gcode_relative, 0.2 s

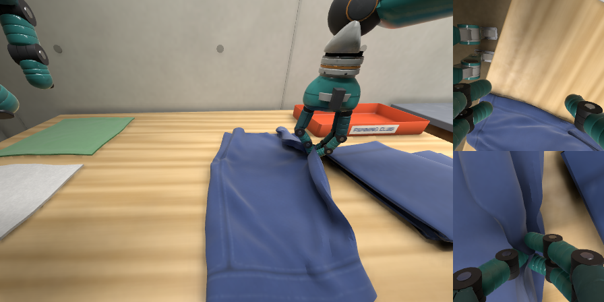R 425 -319 73, -1 -1 -100, -57 -82 1, 0, tips 0 -6 146, 12 4 147, -12 5 147. L 375 76 242, 0 0 -100, 100 5 0, 69, tips 0 44 146, 12 -43 147, -12 -42 146. Base. Head -20 32. Camera 192 -31 264, 80 -29 -53, -34 -94 0

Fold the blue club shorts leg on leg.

T1 G91 G1 X-3.5 Y-7.4 Z-2.8 A5.2 B-3.3 C-0.1 S0.0
T2 G91 G1 X0.0 Y0.0 Z0.0 A0.0 B0.0 C0.0 S69.8
